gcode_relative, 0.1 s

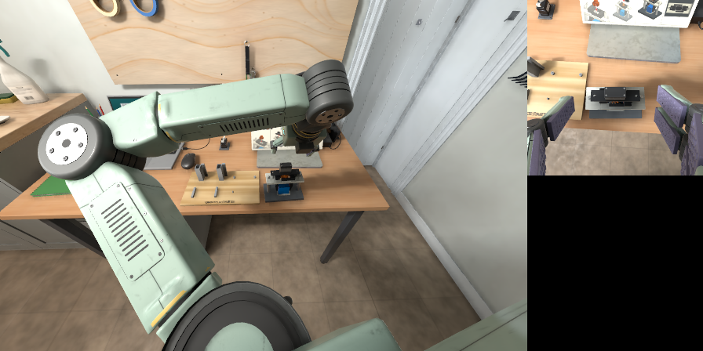R 603 -227 248, 55 -12 -82, -22 -98 -1, 90. Base. Camera 233 -25 554, 67 -21 -71, -30 -95 0

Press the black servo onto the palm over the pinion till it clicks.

M2
